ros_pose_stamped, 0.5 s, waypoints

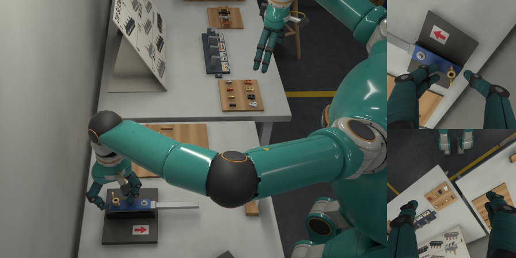R 368 -53 242, 0 0 -100, 0 100 0, 126, tips 0 -75 146, 12 74 147, -12 74 147. L 537 460 72, 0 0 -100, 55 84 0, 45, tips 0 32 145, 12 -31 147, -12 -30 147. Camera 79 996 971, 32 -65 -69, -88 -47 3
right_pose: {position: {x: 0.3682, y: -0.0534, z: 0.2416}, orientation: {x: 0.001, y: 1.000, z: 0.000, w: 0.000}}
right_gripper: {position: 0.1261}
right_thumb: {thumb_x: 0.0000, thumb_y: -0.0749, thumb_z: 0.1456}
right_index: {index_x: 0.0115, index_y: 0.0736, index_z: 0.1467}
right_middle: {middle_x: -0.0115, middle_y: 0.0736, middle_z: 0.1467}
left_pose: {position: {x: 0.5367, y: 0.4605, z: 0.0720}, orientation: {x: 0.284, y: 0.959, z: 0.001, w: 0.002}}
left_gripper: {position: 0.0455}
left_thumb: {thumb_x: 0.0000, thumb_y: 0.0320, thumb_z: 0.1454}
left_index: {index_x: 0.0115, index_y: -0.0309, index_z: 0.1469}
left_middle: {middle_x: -0.0115, middle_y: -0.0304, middle_z: 0.1468}

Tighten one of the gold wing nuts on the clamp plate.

right_pose: {position: {x: 0.3682, y: -0.0536, z: 0.2416}, orientation: {x: 0.001, y: 1.000, z: 0.000, w: 0.000}}
left_pose: {position: {x: 0.5366, y: 0.4605, z: 0.0720}, orientation: {x: 0.284, y: 0.959, z: 0.001, w: 0.002}}
left_gripper: {position: 0.0267}
left_thumb: {thumb_x: 0.0000, thumb_y: 0.0226, thumb_z: 0.1454}
left_index: {index_x: 0.0115, index_y: -0.0197, index_z: 0.1469}
left_middle: {middle_x: -0.0115, middle_y: -0.0208, middle_z: 0.1468}
